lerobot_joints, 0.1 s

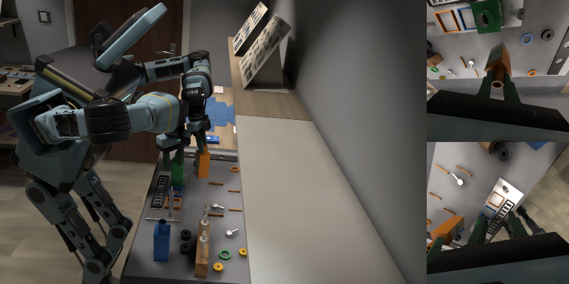R joints 140 32 -109 120 -73 75 115, 400 -113 206, 0 1 -100, -56 -83 -1, 46. L joints 130 28 -101 116 85 -77 81, 464 68 190, 27 -5 -96, 15 99 -1, 23. Torso joints 429. Base. Camera 692 -1065 831, -15 87 -47, 97 21 8
{"right_j1.pos": 140.3, "right_j2.pos": 32.5, "right_j3.pos": -109.0, "right_j4.pos": 119.9, "right_j5.pos": -72.9, "right_j6.pos": 75.4, "right_j7.pos": 115.4, "right_grip.pos": 41, "left_j1.pos": 129.5, "left_j2.pos": 27.5, "left_j3.pos": -101.4, "left_j4.pos": 115.6, "left_j5.pos": 84.7, "left_j6.pos": -76.9, "left_j7.pos": 80.6, "left_grip.pos": 21, "t1.pos": 429.0, "forward.pos": 0.0, "left.pos": 0.0, "turn_left.pos": 0.0}

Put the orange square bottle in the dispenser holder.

{"right_j1.pos": 140.3, "right_j2.pos": 40.6, "right_j3.pos": -110.6, "right_j4.pos": 121.2, "right_j5.pos": -74.5, "right_j6.pos": 77.7, "right_j7.pos": 108.8, "right_grip.pos": 41, "left_j1.pos": 128.4, "left_j2.pos": 20.9, "left_j3.pos": -99.6, "left_j4.pos": 114.0, "left_j5.pos": 84.7, "left_j6.pos": -76.7, "left_j7.pos": 78.8, "left_grip.pos": 0, "t1.pos": 429.0, "forward.pos": -0.2, "left.pos": -0.1, "turn_left.pos": 0.0}
